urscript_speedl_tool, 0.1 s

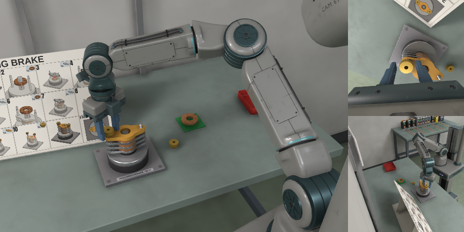R -188 670 801, 0 100 0, 61 0 79, 44. Camera 1657, -1 61 79, 100 1 0

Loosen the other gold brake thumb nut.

speedl(in_tool([0.009, 0.007, 0.001, 0.01, 0.01, 2.21]), a=5)
rq_move(153)
